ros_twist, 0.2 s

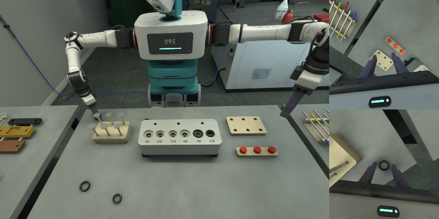R 282 -433 19, 0 0 -100, -70 -71 0, 58. L 418 445 228, 0 0 -100, 78 -63 0, 55. Base. Camera 861 58 664, -70 -11 -71, -9 99 -7

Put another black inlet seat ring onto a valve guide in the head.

right_twist: {linear: {x: -0.001, y: 0.000, z: -0.003}, angular: {x: 0.00, y: 0.00, z: 0.00}}
right_gripper: {position: 0.018}
left_twist: {linear: {x: 0.000, y: 0.000, z: 0.000}, angular: {x: 0.00, y: 0.00, z: 0.00}}
left_gripper: {position: 0.055}
cmd_vel: {linear: {x: 0.000, y: 0.000}, angular: {z: 0.00}}
